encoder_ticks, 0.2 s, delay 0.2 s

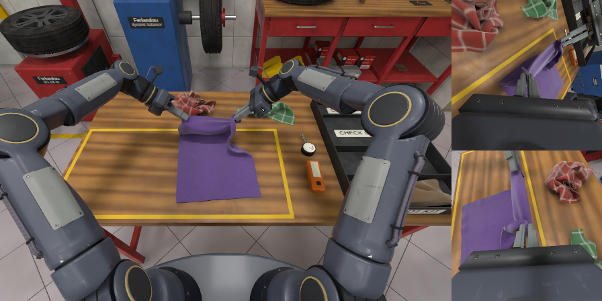R joints 5 48 17 67 12 63 -81, 595 -42 108, 1 69 -72, 99 -10 -8, 4. L joints 26 50 39 65 -5 71 -31, 593 147 107, 1 -70 -72, -56 -60 57, 4. Torso joints 430. Base. Head 0 52. Camera 49 1 617, 61 0 -79, 0 -100 0
2102,2595,2243,2815,2189,2762,1124,4,2342,2612,2490,2791,1993,2853,1696,4,430,0,0,2048,2049,2641

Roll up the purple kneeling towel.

2050,2656,2171,2724,2170,2790,1292,0,2276,2657,2418,2709,1968,2869,1827,0,430,0,0,2048,2050,2641
